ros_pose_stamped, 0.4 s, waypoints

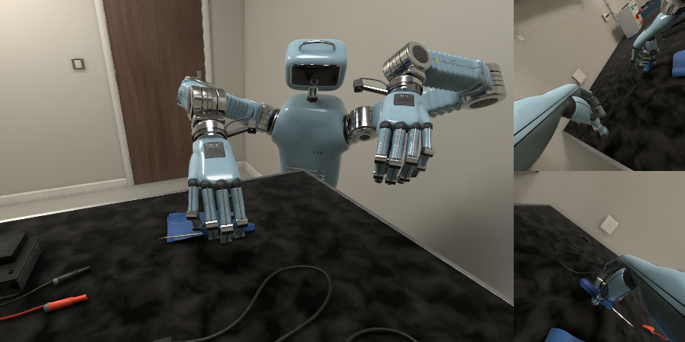R 765 -9 57, 0 0 -100, 83 56 0, 12, tips 16 74 127, 25 103 128, 6 102 128, -11 99 122, -28 98 106. L 590 230 133, 0 0 -100, -100 0 0, 27, tips 16 -67 126, 24 -111 127, 6 -111 127, -12 -111 122, -28 -114 106. Camera 1134 183 334, -86 -33 -38, -36 93 1
right_pose: {position: {x: 0.7650, y: -0.0092, z: 0.0574}, orientation: {x: -0.468, y: -0.884, z: -0.002, w: 0.000}}
right_gripper: {position: 0.0118}
right_thumb: {thumb_x: 0.0162, thumb_y: 0.0742, thumb_z: 0.1269}
right_index: {index_x: 0.0247, index_y: 0.1030, index_z: 0.1277}
right_middle: {middle_x: 0.0061, middle_y: 0.1019, middle_z: 0.1277}
right_ring: {ring_x: -0.0109, ring_y: 0.0994, ring_z: 0.1223}
right_little: {little_x: -0.0278, little_y: 0.0977, little_z: 0.1061}
left_pose: {position: {x: 0.5901, y: 0.2295, z: 0.1325}, orientation: {x: -0.707, y: 0.707, z: -0.001, w: 0.002}}
left_gripper: {position: 0.0270}
left_thumb: {thumb_x: 0.0161, thumb_y: -0.0672, thumb_z: 0.1262}
left_index: {index_x: 0.0244, index_y: -0.1107, index_z: 0.1273}
left_middle: {middle_x: 0.0064, middle_y: -0.1106, middle_z: 0.1267}
left_ring: {ring_x: -0.0117, ring_y: -0.1115, ring_z: 0.1222}
left_little: {little_x: -0.0279, little_y: -0.1140, little_z: 0.1063}

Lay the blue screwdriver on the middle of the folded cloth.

right_pose: {position: {x: 0.7388, y: -0.0323, z: 0.0572}, orientation: {x: -0.468, y: -0.883, z: -0.007, w: -0.002}}
right_gripper: {position: 0.0003}
right_thumb: {thumb_x: 0.0170, thumb_y: 0.0866, thumb_z: 0.1229}
right_index: {index_x: 0.0235, index_y: 0.0934, index_z: 0.1252}
right_middle: {middle_x: 0.0058, middle_y: 0.0959, middle_z: 0.1259}
right_ring: {ring_x: -0.0108, ring_y: 0.0978, ring_z: 0.1216}
right_little: {little_x: -0.0277, little_y: 0.0975, little_z: 0.1061}
left_pose: {position: {x: 0.5902, y: 0.2294, z: 0.1328}, orientation: {x: -0.707, y: 0.708, z: -0.001, w: 0.001}}
left_gripper: {position: 0.0269}
left_thumb: {thumb_x: 0.0162, thumb_y: -0.0680, thumb_z: 0.1258}
left_index: {index_x: 0.0249, index_y: -0.1102, index_z: 0.1276}
left_middle: {middle_x: 0.0064, middle_y: -0.1109, middle_z: 0.1270}
left_ring: {ring_x: -0.0117, ring_y: -0.1113, ring_z: 0.1222}
left_little: {little_x: -0.0279, little_y: -0.1142, little_z: 0.1063}
